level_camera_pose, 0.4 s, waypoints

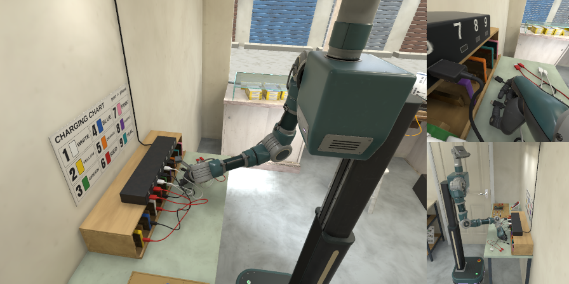R -117 733 809, -52 85 10, 20 1 98, 10, tips 18 30 107, 18 64 108, 6 44 67, -10 41 61, -22 40 55. Base. Camera 731, 2 54 84, 100 -3 0
R471683452448585510520501598010t500500500i500500500m500500500r500500500l500500500 B500500500

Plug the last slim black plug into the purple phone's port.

R472684452448585512522500598010l500500499
